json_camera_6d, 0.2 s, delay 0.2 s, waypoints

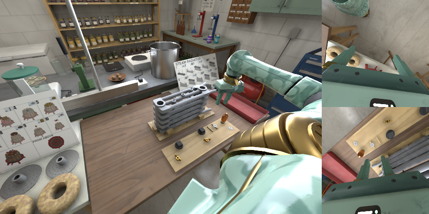R 313 -25 641, -2 76 65, -98 10 -14, 33. L -435 363 20, 1 76 65, -69 48 -55, 110. Base. Head -46 40. Camera 579, 0 -76 -65
{"right": {"position": [0.313, -0.025, 0.641], "rotation": [0.172, 0.640, -0.748, -0.985, 0.100, -0.141], "gripper": 0.033}, "left": {"position": [-0.435, 0.363, 0.020], "rotation": [0.726, 0.441, -0.527, -0.688, 0.475, -0.549], "gripper": 0.110}, "base": [0.000, 0.000, 0.000], "head": [-0.804, 0.704]}

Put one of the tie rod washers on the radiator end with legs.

{"right": {"position": [0.327, 0.058, 0.703], "rotation": [0.191, 0.636, -0.748, -0.982, 0.116, -0.152], "gripper": 0.033}, "left": {"position": [-0.435, 0.362, 0.020], "rotation": [0.720, 0.449, -0.529, -0.694, 0.466, -0.549], "gripper": 0.110}, "base": [0.000, 0.000, 0.000], "head": [-0.801, 0.706]}
